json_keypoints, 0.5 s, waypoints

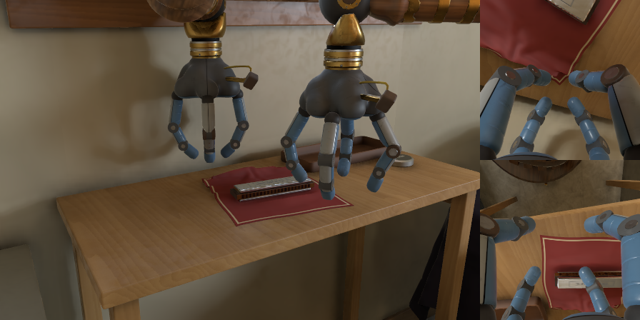R 343 183 819, 0 0 -100, 56 83 0, 100, tips 0 -60 179, 59 0 179, 0 60 178, -59 0 179. L 523 378 830, 1 0 -100, -100 10 0, 43, tips 0 31 179, 31 0 179, 0 -31 179, -31 0 179. Base. Camera -301 459 1059, 94 -16 -29, -17 -98 -1
{"right": {"points": [343.7, 182.6, 938.7, 310.0, 133.2, 818.6, 376.9, 232.7, 818.8], "thumb": [0.0, -59.8, 179.3], "index": [59.3, -0.1, 179.4], "middle": [-0.3, 59.7, 178.4], "ring": [-59.4, -0.1, 179.1]}, "left": {"points": [522.8, 378.0, 949.8, 492.1, 381.0, 829.7, 554.7, 374.9, 830.0], "thumb": [0.0, 31.2, 178.6], "index": [31.4, -0.2, 179.1], "middle": [0.1, -31.4, 178.9], "ring": [-31.2, -0.4, 178.9]}, "base": [0.0, 0.0, 0.000]}

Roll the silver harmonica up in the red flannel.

{"right": {"points": [349.1, 240.9, 919.1, 315.6, 190.6, 799.1, 382.1, 291.1, 799.0], "thumb": [0.0, -59.1, 179.3], "index": [58.7, -0.1, 179.3], "middle": [-0.2, 59.6, 178.4], "ring": [-58.8, -0.1, 179.0]}, "left": {"points": [523.3, 378.3, 949.4, 492.3, 381.5, 829.3, 555.3, 375.3, 829.6], "thumb": [0.0, 31.5, 178.7], "index": [31.5, -0.2, 179.2], "middle": [0.1, -31.8, 179.1], "ring": [-31.6, -0.4, 179.1]}, "base": [0.0, 0.1, 0.000]}
